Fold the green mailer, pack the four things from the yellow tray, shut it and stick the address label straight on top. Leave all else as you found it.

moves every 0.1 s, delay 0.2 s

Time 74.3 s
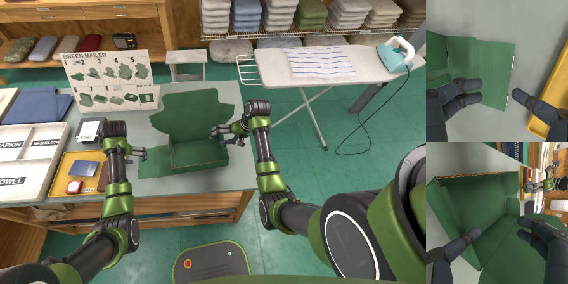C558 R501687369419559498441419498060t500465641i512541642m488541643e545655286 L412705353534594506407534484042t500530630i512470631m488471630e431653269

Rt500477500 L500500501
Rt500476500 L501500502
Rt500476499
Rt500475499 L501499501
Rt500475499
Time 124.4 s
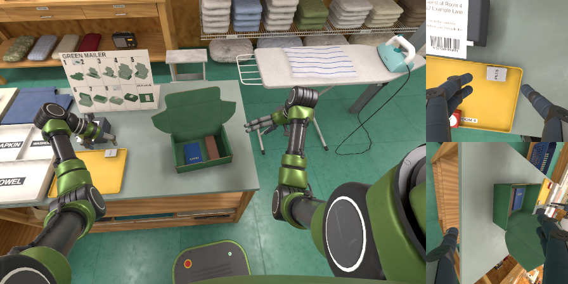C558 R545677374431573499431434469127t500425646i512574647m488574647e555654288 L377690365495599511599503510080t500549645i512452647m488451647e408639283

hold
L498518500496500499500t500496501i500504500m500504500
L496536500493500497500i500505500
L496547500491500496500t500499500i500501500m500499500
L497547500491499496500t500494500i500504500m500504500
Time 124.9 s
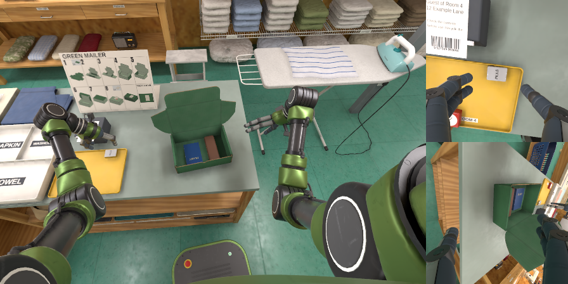C558 R544677374431573500431434469127t500425646i512574647m488574647e555654289 L376693365495599510599504510077t500547646i512453647m488453647e406637285

L499538499t500499500i500501500m500502500
L501528499497500499500t500495500i500505500m500505500
L501516498t500501500i500501500m500501500
L501507498i500499500
Li500498500
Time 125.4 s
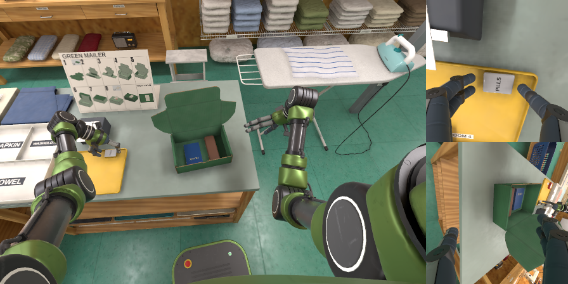C558 R545677374431573499431434469127t500425646i512574647m488574647e555654288 L375708365500600500599500510070t500544646i512457647m488456647e402629292

Li500499500
hold
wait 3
R501499498 L501498498
hold
hold
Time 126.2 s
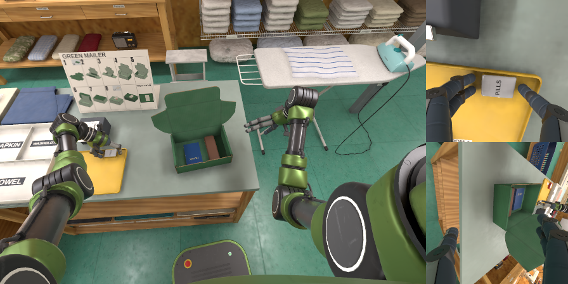C558 R544677374431573499431434469127t500425646i512574647m488574647e555654288 L375711365500600500600500510070t500544646i512456647m488457647e402628293

hold
R501500499 Lt500496500i500504500m500504500
Lt500488500i500512500m500512500
Li500512500
Lt500488500i500512500m500512500
Lt500498499i500501499m500502499
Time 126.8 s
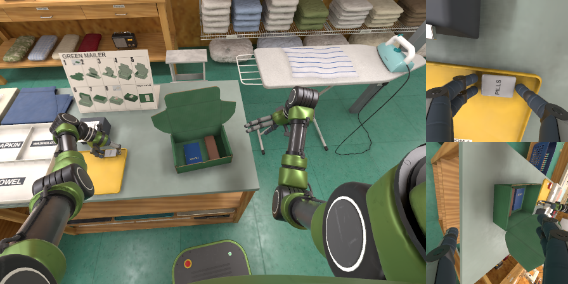C558 R545677374431573499431434469127t500425646i512574647m488574647e555654288 L375710365500600500600500510057t500538646i512463647m488463647e402628293

Lt500489497i500507498m500508498
Lt500480494i500514497m500514496
Lt500476493i500518496m500519496
L501497499
L501489499t500477493i500520495m500521495
L501478499
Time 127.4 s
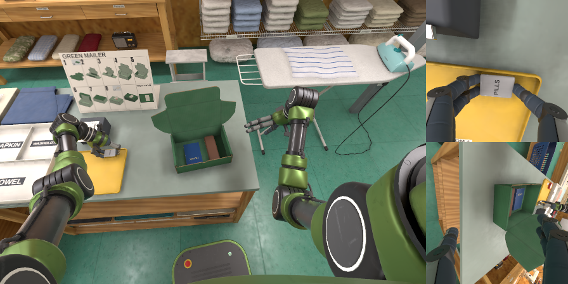C558 R545678374431573499431434469127t500424646i512574647m488574647e555654288 L375710365500600500600500510049t500533645i512466646m488466647e402628293

L503462499503500501500
L507451498506500503500
L520448495508499504500
L533451494509499504500
L546458493510498503500
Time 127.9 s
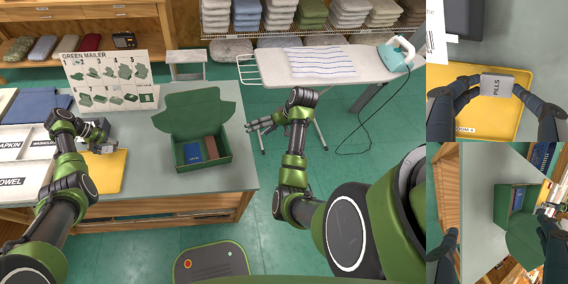C558 R545678374431573499431434469127t500425646i512574647m488574647e555654288 L376701365498600503599501510049t500532645i512466646m488466646e405633288

L550466493509498502500
L538477494506499501500
R500499499 L522488496
hold
L502499499
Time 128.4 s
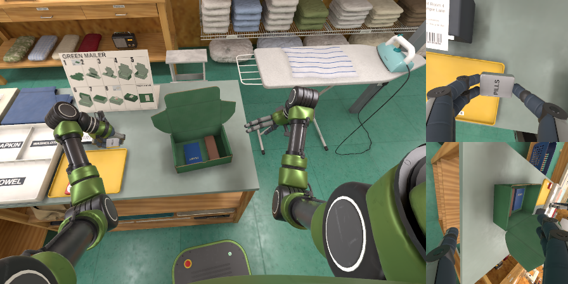C558 R545678374431573499431434469127t500425646i512574647m488574647e554654288 L391684363493599515599505513049t500532645i512466646m488466646e416646277

hold
hold
hold
L522497498503499499500
L543496497505498498500
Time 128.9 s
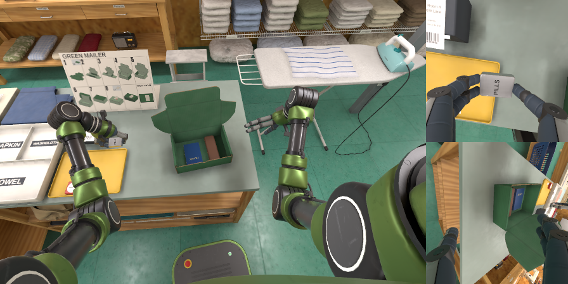C558 R545677374431573499431434469127t500424646i512574647m488574647e555654288 L393683363494599516599504513049t500532645i512466646m488466646e417646277

L561495495506498498500
L567493494506498498500
L568493493506498497500
L568494493505498497500
L567495493504498496500
